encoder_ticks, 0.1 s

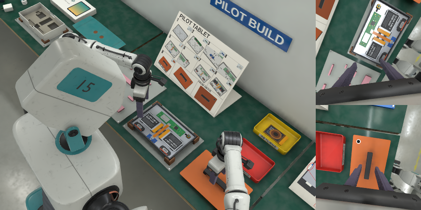R joints 95 44 -102 94 -87 82 -47, 494 -231 73, 0 0 -100, -99 -11 0, 51. L joints 84 46 -84 106 86 -93 12, 446 197 88, 1 0 -100, -75 -67 0, 90. Torso joints 356. Base. Camera -70 -549 1313, 37 47 -80, 80 -60 3
3134,2551,892,3120,1062,2980,1511,51,3005,2566,1093,3259,3030,993,2188,90,356,0,0,2048

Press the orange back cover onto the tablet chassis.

3132,2553,892,3122,1061,2977,1511,51,3014,2615,1087,3264,3044,996,2316,90,355,0,0,2048
